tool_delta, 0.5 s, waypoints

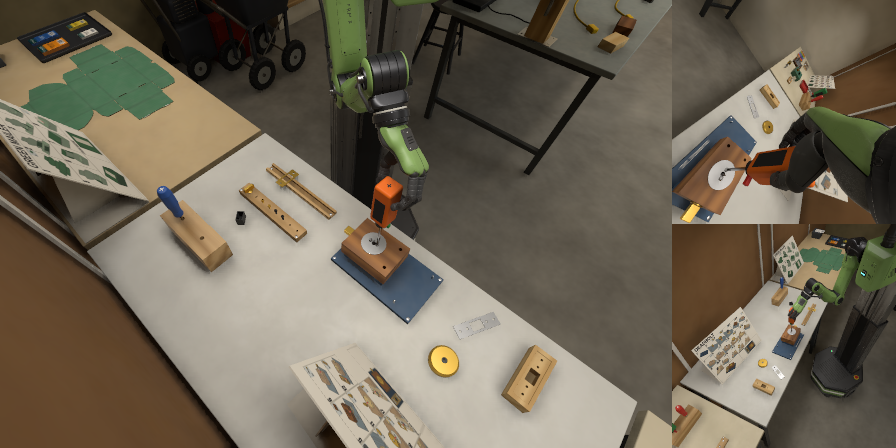R 115 536 415, -28 92 -28, 73 2 -68, 36, tips 15 19 124, 20 70 125, 4 70 125, -13 70 121. Base. Camera 806, 0 84 54, 100 -1 0

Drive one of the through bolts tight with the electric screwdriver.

R500500501500500500485t502538487i500480494m501490497r500496499 B500500500
